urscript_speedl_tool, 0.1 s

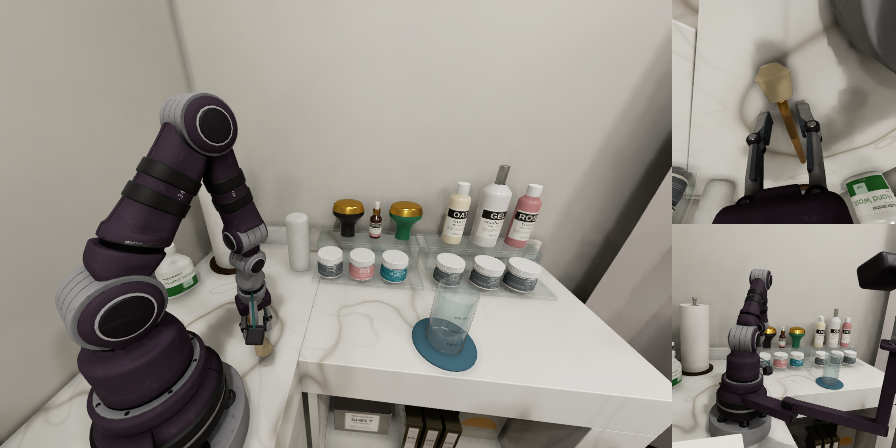R -155 389 334, -12 98 17, -82 0 -57, 28. Camera 418, 0 44 90, 100 0 0

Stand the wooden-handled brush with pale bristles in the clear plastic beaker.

speedl(in_tool([0.003, 0.001, 0.010, 0.00, 0.00, 0.00]), a=5)
rq_move(179)
